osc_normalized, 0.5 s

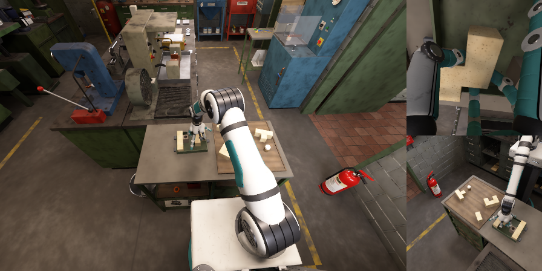R 652 174 47, 1 0 -100, 69 72 0, 42, tips 0 -28 145, 100 -33 140, 17 24 146, -17 23 146, -100 -32 140. Base. Camera 18 183 893, 60 -4 -80, -7 -100 0

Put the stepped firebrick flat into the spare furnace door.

[-0.002, -0.006, -0.031, -0.001, -0.010, 0.000, 0.65, 0.000, 0.000, 0.000, 0.000, 0.000, 0.000, -0.008, 0.002, 0.000, 0.000, 0.000, 0.000, 0.000, 0.000, 0.000, 0.000, 0.000, 0.000]
